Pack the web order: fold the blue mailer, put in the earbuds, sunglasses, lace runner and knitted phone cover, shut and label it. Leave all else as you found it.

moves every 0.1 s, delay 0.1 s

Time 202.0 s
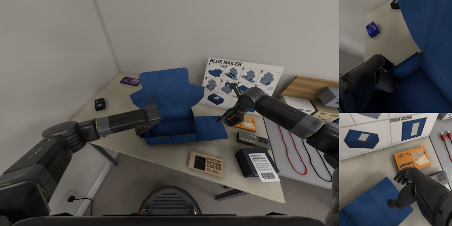C550 R569636347445583497577553535062t515508624i521586625m504585625r488586622l473585610e617576271 L464647338525595517597476492004t516469624i521449625m505451625r487452623l472451610e407590295 E500549

R477492496501499503500 L501499500499500505500t502469487i499515493m500510495
R483483497502499505500 L502499500499500507500r501504498
R488478497503499507500 L502499500500500508500t501471487i498514493
R490472497503499507500 L502499499500500508500t501471488
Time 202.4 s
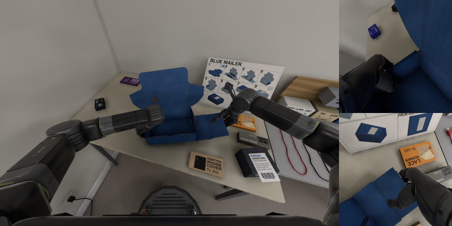C550 R561634345442581497575555538062t515508624i521586625m504585625r488586622l473585610e616576272 L464646338519597516598482492004t516468623i520449625m504451625r487452622l472451610e410589296 E500549

R487469496503499507500 L503499499499500508500t502471487i501516492m501511493
R481467496503499506500 L503499499499500508500m501512493r501505497e516495508
R475467496503499504500i499499500 L503499500499500508500i502517492
R469469496503499501500i499498500 L502499500499500506500
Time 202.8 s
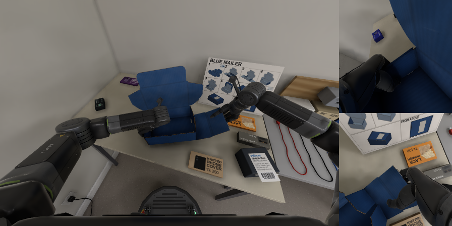C550 R555622344434575500569560541062t515508624i521586625m504585625r488586622l473585610e618573271 L464646338508598515599493492003t516467623i519448625m504450625r487451622l472451610e415589299 E500549

R465472495503500498500
R462477495503501496500
R460480495503502496500 Lt500474489i500519491r502506497
R458484495502502495500i501499500 Lt500475490
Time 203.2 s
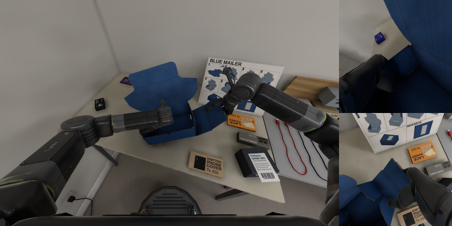C550 R542611343436576504570557543062t515508624i520586625m504585625r488586622l473585610e613572278 L465646338503599515600499492003t517466622i520447625m505450626r487452622l472451610e418588300 E500549

R458488495502501495500e471498531 Lt499483494i500514494m500510494r501504498
R463493496501501496500 Lt499482494i501515494m500511494
R471499497i500497500 Lt499478491i501517492m501512493
R477503497500500499500 Lt500475490i500519492r501505498
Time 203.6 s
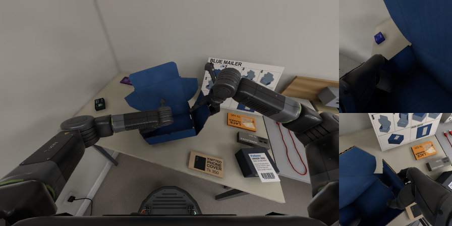C550 R527606341441580507574551543063t515508624i521587625m504585625r488586622l473585610e603572289 L465646338503599515600498492003t517466623i520447625m503450626r487452622l472451610e418588300 E500549

R481505497i500497501 Lt500473489i499519491m504512493
R481509497i500497501 Lm504513492
R480512497
R480516497
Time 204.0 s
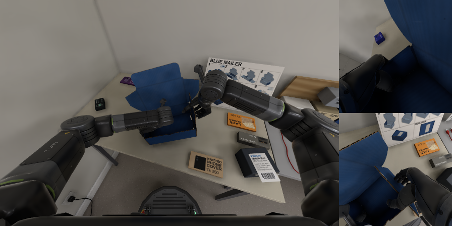C550 R519608341442581507575550543063t515508624i521587626m504585625r488586622l473585610e596574294 L465646338503599515600499492003t517467623i522448626m502451625r487452622l472451610e418588300 E500549

R479520496t500501500i500499500m500500501r500499500l499505499
R479525496t501507500i500495500m500496501r500497500l499500499
R480527496t501509500m500492501r500499500l499500499
R481521495r500499500l500499499 Lt502474488m503511494r502506497
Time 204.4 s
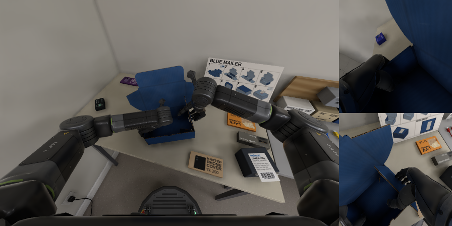C550 R515615341445583510578547542072t515510624i521597624m504596624r488589622l473586610e592577296 L463646338501599514600500493003t517465623i523446626m502449626r487451623l472451610e417588300 E500549

Rt500503500r500499500l499502498
R493492496499497507500r500498501l499503498e507496497 L509500500501501497500
R508475497498496508500i500486502
R524465500498496508500
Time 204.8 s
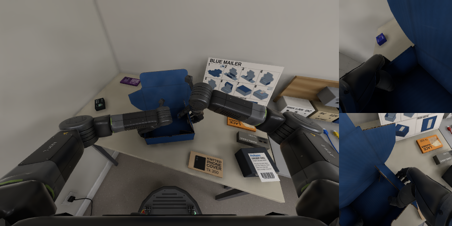C550 R515617341445583510578547542068t516517624i521600624m504600624r487593621l473584610e592578296 L462646338500599514600501493003t518464623i523444627m505447626r488450623l472451610e417588300 E500549

R536466502498497507500
R547475503498498507500t499491500i500495500r500495500l500503500 Li496518492m500510495r500505497
R553485503498498506500i500496500
R556494504498498506500t500493500i500496500 Lt499477490i495515493m500507496r500502499
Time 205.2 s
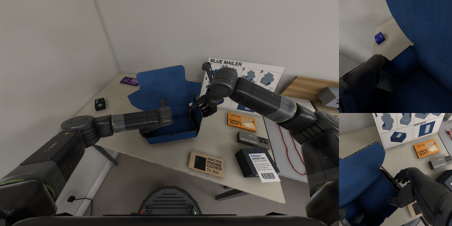C550 R528605342438578505572554543057t515515624i521587625m504586625r487589622l472586609e604572288 L465646338502599515600499492003t519466623i525447626m505450626r488452622l472451610e419588300 E500549

R555497504498498506500 Lt497477491i492513494m500506497
R555498504498498505500i500499500e528490465 Lt497478492i494511495m500504498r501501500
R553498504499498505500i500501500e523488469 Lt499476490i498513494m501506497r501502499
R537498503499499503500 Lt500473488i499515493m501507496
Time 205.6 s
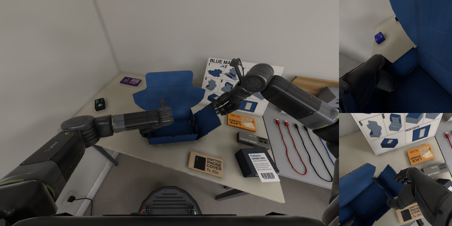C550 R550603343431573501566561544062t515508624i521584625m504586625r487586622l472588609e617569273 L465646338503599515600499492003t518467623i520447625m503450625r487452622l472451610e418588300 E500549

Li499515494
R501499499500500500500i500501500
R498499499 Lt501470486i502517493m501508496
hold
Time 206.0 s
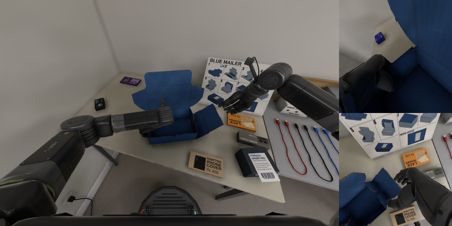C550 R560603344429571500563564544062t515508624i521585625m504586625r487586622l472588609e621566268 L465646338502599515600499492003t518466623i519447626m503450625r488452622l472451610e418588300 E500549

Lt500473488i502515493r500501499
L500499499t500471486i503518492
R498498498 L499499498t500472487i502517492r500501500
R497498497 Lt497478491i498512495m501505498r500499501
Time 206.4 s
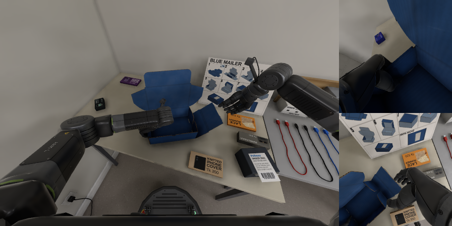C550 R560603344429571500564564544062t515508624i521585625m504586625r487586622l472588609e621566268 L465646338502599515600499492003t519466623i522447626m503450625r488453621l472451610e418588300 E500549

hold
Lt498475489i502515493m502507496r500501500
L499499499t497480492i501512495m501506497r501504498
hold
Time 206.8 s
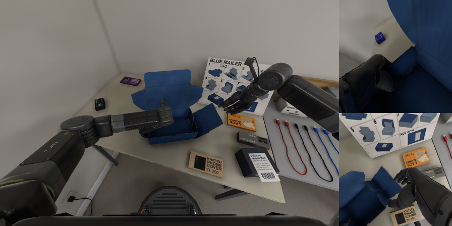C550 R559603344429571500564564544062t515508624i521585625m504586625r487586622l472588609e621566268 L465646338502599515600499492003t518466623i520447626m504450626r487452622l472451610e418588300 E500549

R500499499
R506512506500498499500 Lt496479492i499511496r500502499
R514528515501497498500
R508535516501497498500
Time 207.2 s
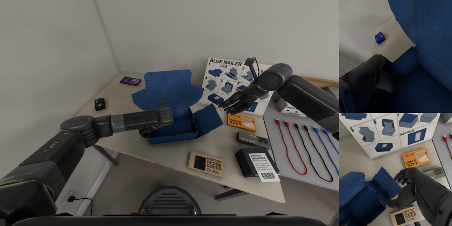C550 R561604345430571500563563544062t515508624i521585625m504586625r487586622l472588609e621567268 L465646338502599515600499492003t518467623i522447626m503450626r488453622l472451610e418588300 E500549

R494532510501498498500
R479521502501498498500
R470510496
R467494494501501498500
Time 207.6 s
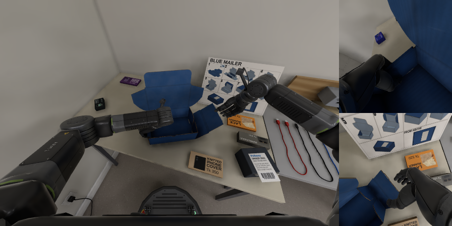C550 R560617349431573497563562547062t515508624i521585625m504586625r487586622l472588609e618572271 L465646338502599515600499492003t518466623i521447626m503450626r487453622l472451610e418588300 E500549

R467482494501502497500
R467475495502501497500
R465476494502501497500e486494521
R464480494502501496500
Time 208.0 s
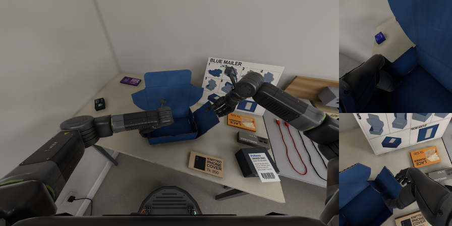C550 R547613347434575499566559547063t515508624i521586625m504586625r487586622l472588609e614573277 L465646338502599515600499492003t518466623i521447626m503450626r487453622l472451610e418588300 E500549

R462483493501501495500
R460487493501502495500
R459491493502502496500i500499500 Lt495479491m501505498
R466496494502501497500
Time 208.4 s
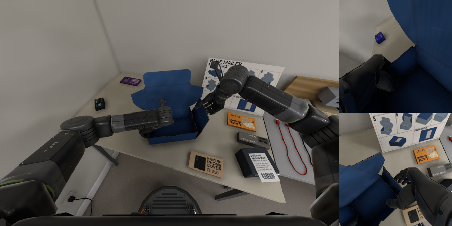C550 R532606345439579502570553547063t515508624i521586625m504586625r487586622l472588609e606572287 L465646338502599515600499492003t518466623i521446626m503450626r487453622l472451610e418588300 E500549

R475501495
R481504496
R482505497
R481508496
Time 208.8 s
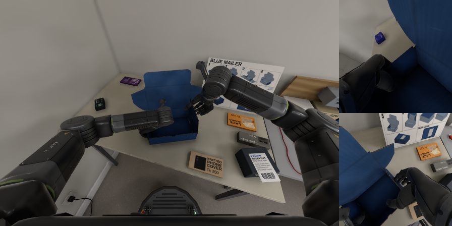C550 R521606344441581504572550547063t515508624i521586625m504586625r487586622l472588609e598573293 L465646338502599515600499492004t518466623i521446626m503449626r487452622l472451610e418588300 E500549

R479513496i500498500
R484511496
R492505498i500499500e495500503
Ri500501500m499500500
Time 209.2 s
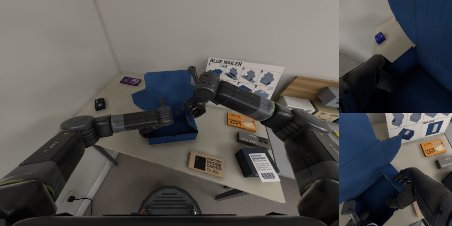C550 R514610343441581504572550547062t515508624i521585625m505586625r487586622l472588609e593576296 L465646338502599515600499492004t518466623i521446626m503449626r487452622l472451610e418588300 E500549

hold
hold
R494508497500501500500
R489516495
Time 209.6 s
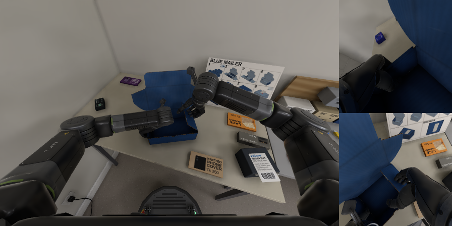C550 R513611343441581504572550547062t515508624i521585625m504586625r487586622l472588609e593575296 L465646338502599515600499492004t518466623i521446626m503449626r487452622l472451610e418588300 E500549

R488522495m500500501 Lt495479491m501506497r500501499
R491521496500501500500
R495514497r500501500
R500503498
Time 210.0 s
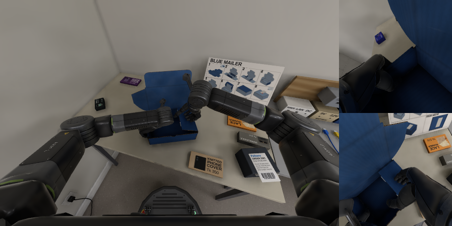C550 R510618341441581505573550547062t515508624i521585625m504586625r488585622l472588609e590579296 L465646338502599515600499492004t518466623i521446626m504449626r487452622l472451610e418588300 E500549

R513483501500500502500
R527466503499500502500r499502500
R537460505499499503500
R542464505499498504500e533479483
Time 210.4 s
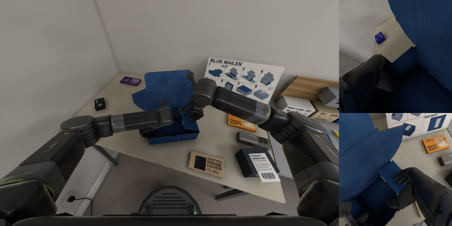C550 R515613342440580505572551546062t515508624i521585625m504585626r488586622l472588609e594577294 L465646338503599515600499492004t517466623i521446626m504449626r487452622l472451610e419588300 E500549

R548477505498498505500r500499500e536483476
R552489506498498505500r500499500e536488470
R555496507498498505500
R555497507498498505500
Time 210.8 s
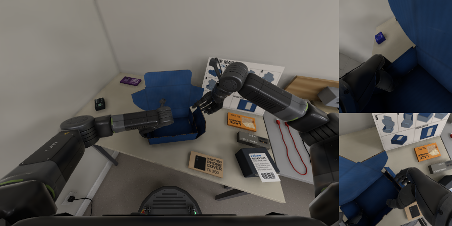C550 R533603344435576501568557546062t515508624i521585625m504585626r487586622l472588609e608571285 L465646338502599515600499492004t517466623i521446626m504449626r487452622l472451610e418588300 E500549

R554498506498498505500
R551498506498499505500
R532498503 Lt495479491r500501500
R511498501
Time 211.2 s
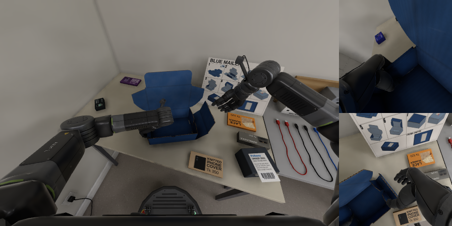C550 R555603347430571497562563546062t515508624i521585625m504585626r487586622l472588609e618568273 L465646338502599515600499492004t517466623i521446626m504449626r487452622l472451610e418588300 E500549

hold
hold
R499499499
R502508501499503497500
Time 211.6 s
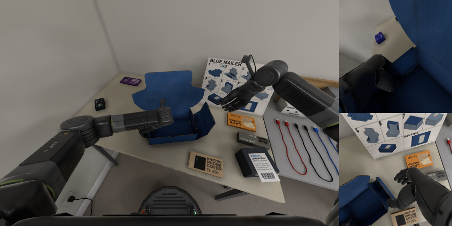C550 R559603348429571497562564546062t515508624i521585625m504585626r487586622l472588609e619568272 L465646338502599515600499492004t517466623i521446626m504449626r486451622l472451610e418588300 E500549

R505523505497508493500
R505538506496509492500
R502549503
R500554500
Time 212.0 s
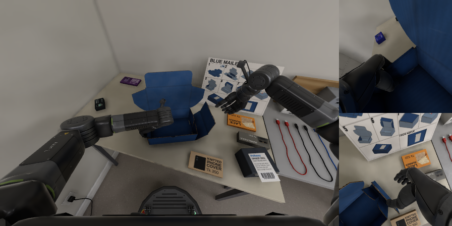C550 R561612350434575500570561538062t515508624i521585625m504585626r487586622l472588609e617570274 L465646338502599515600499492004t517466623i521446626m504449626r486451622l472451610e418588300 E500549

R498556498500501500500e496517497
R490545498499500503500
R477528497498498509500
R466511496497497513500
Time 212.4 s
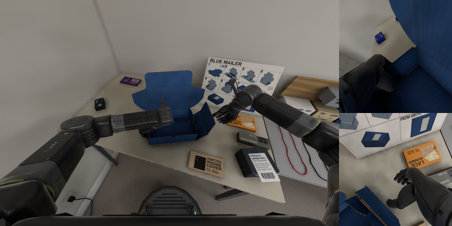C550 R559633350434575500570562536062t515508624i521585625m504585626r487586622l472588609e615577273 L465646338502599515600499492004t517466623i521446626m504449626r486451622l472451610e418588300 E500549

R464501496496497514500
R463495495496496513500
R464491496496497512500
R465486496498498509500
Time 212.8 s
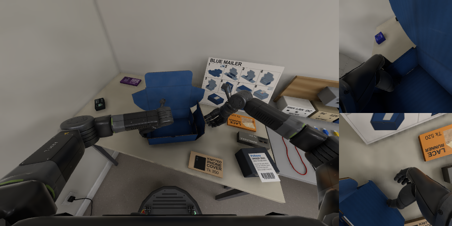C550 R545635348421561492555575536062t515508624i521585625m504585626r487586622l472588609e611582275 L465646338502599515600499492004t517466623i521446626m504449626r486451622l472451610e418588300 E500549

R465482496499499505500
R469483495501500498500
R473489495502502490500
R480495496504504485500e488494517
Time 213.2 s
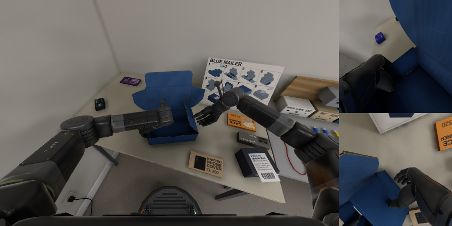C550 R532629347417555490549580535062t515508624i521585625m504585626r487586622l472588609e607584279 L465646338502599515600499492004t517466623i521446626m504449626r486451622l472451610e418588300 E500549

R486499497506504483500e487493517
R490502498506505482500
R491504498506505481500t499499500
R491506498506505481500 L499499499500500499500
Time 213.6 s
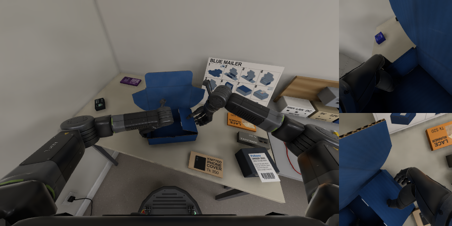C550 R526630346431573499567564537062t515508624i521585625m504585626r487586622l472588609e602582286 L465646338502599515600499492004t517466623i521446626m504449626r486451622l472451610e418588300 E500549

R491508498505505481500 L498499499500500497500
R493511497504505481500 L498499499501500496500
R495513497504505481500t500501500 L498499499501500496500
R499515497502503483500 L498500499501500496500
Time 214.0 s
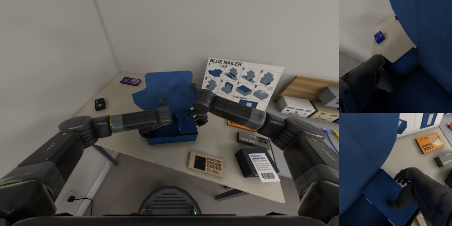C550 R524633346453588509584542535064t514507624i521585625m504585626r487586622l473588609e593583293 L465646338505599515600496492004t517466623i521446626m504449626r486451622l472451610e417588299 E500549

R504516496498502488500 L498500499500500496500t496478491i499510496m500505498
R509517496496501493500t500502501 L498499499500500496500t497476490i499511496
R511520497497501496500 Lt498473488i499512495m501506497
R510518498 Lt498470486i499514494m501507497r501502499
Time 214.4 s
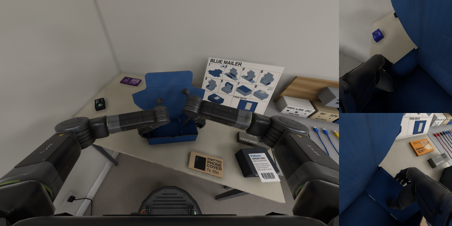C550 R526639345469594510591527533064t516506624i521585625m504585626r487586622l473588609e587584296 L465646338511598515599491492004t516467623i521447626m503449626r486451622l472451610e415589298 E500549

R506510499t499504500 Lt499469484i499515493m501508496
hold
Rt499505500
hold
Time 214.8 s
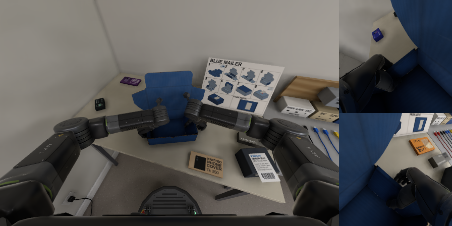C550 R528644345470595509591526532064t515506625i521585625m504585626r487586622l473588609e587586294 L464646338511598515599490492004t516466623i520447626m504449626r487451622l472451610e414589298 E500549

Rt499505499
hold
hold
Rt499504500
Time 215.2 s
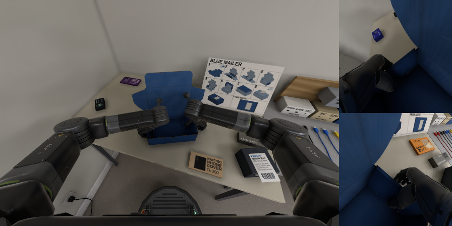C550 R528644345470595509591526532063t515508624i521585625m504585626r487586622l472588609e587586294 L464646337511598515599490492004t516466623i520447626m504449626r487451622l472451610e414589298 E500549

R501499499500500499500t500502500i500495500m500495500r500495500l500494500e500496502
R503499500501501497500t500501500
R504500500502502495500i500495500m500495499r500495500l500495500
R505500500502502494500i500495500m500494499r500495500l500495500
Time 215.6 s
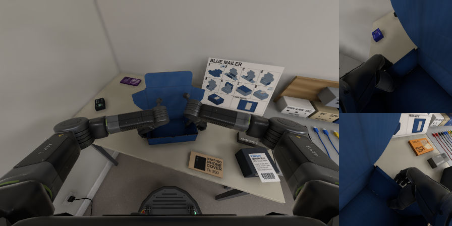C550 R529644345473596510592523531060t515506624i521581625m504581626r487582622l473583609e587585295 L464646338511598515599490492004t516466623i520447626m504449626r487451622l472451610e414589298 E500549

R504500500502502495500i500495500m500495500r500495500l500495500
R502500500501501497500i500495500m500496500r500495500l500495500
Rt500503500i500495500m500496500r500495500l500495500
Ri500495500m500495500r500495500l500495500
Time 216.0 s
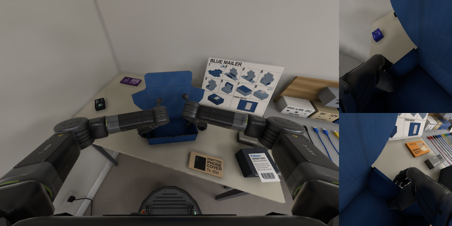C550 R531645345479597512594517529055t515506624i521575625m504575625r487576622l473577609e586585296 L464646338511598515599490492004t517466623i520446626m504449626r487451622l472451610e414589298 E500549

Ri500495500r500495500l500495500 Lt498476489i500512495m501506497r500501500
Ri500495500m500496500r500494500l500495500 Lt498478491i500511496m501505498
Ri500495500m500495500r500495500l500495500
Ri500495500r500494500l500495500 Li499510496
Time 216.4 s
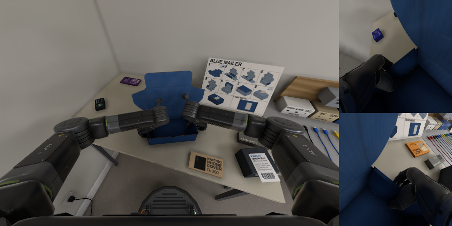C550 R531645345479597512594517529048t515506624i521569625m504570625r487569622l473570609e586585296 L464646338511598515599490492004t517466623i521446626m504448626r487451623l472451610e414589298 E500549

Ri500495500m500495500r500494500l500495500
Ri500495500m500495500r500494500l500495500
Ri500495500m500495500r500494500l500495500
Ri500495500m500495500r500494500l500495500
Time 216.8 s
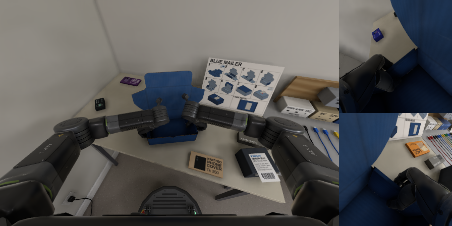C550 R531645345479597512594517530042t515506624i521563625m504564625r487562622l473564609e585585296 L464646338511598515599490493004t517466623i521446626m504448626r487451623l472451610e414589298 E500549

Ri500495500m500495500r500494500l500495500
R500499499i500495500m500495500r500494500l500495500
Ri500494500m500495500r500494500l500495500
Ri500494500m500495500l500495500
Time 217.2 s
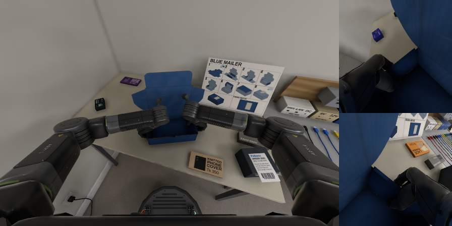C550 R531645345479597512594517530036t515506624i521557626m504557625r487554622l473558609e585585296 L464646338511598515599490493004t517466623i521446626m504448626r487451623l472451610e414589298 E500549

Ri500495500m500495500l500496500
Rt500507501m500497500l500497500
Rt500513500i500498498m500500499r500497500l500496500
Rt500517499i500496498m500500499
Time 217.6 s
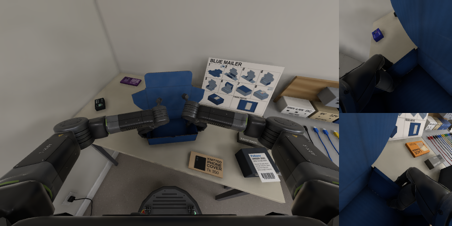C550 R531645345479597512594517529029t515508624i521551626m504552625r487551622l473553609e586585296 L464646338511598515599490493004t517466623i521446626m504448626r487451623l472451610e414589298 E500549

Rt501517499i500496498
Rt500513499 Lt499475489i500511496m500506497r500502499
Ri499495498 Lt500472487i499513495m500507497
Lt501469485i499514494m501508496r501502499
hold
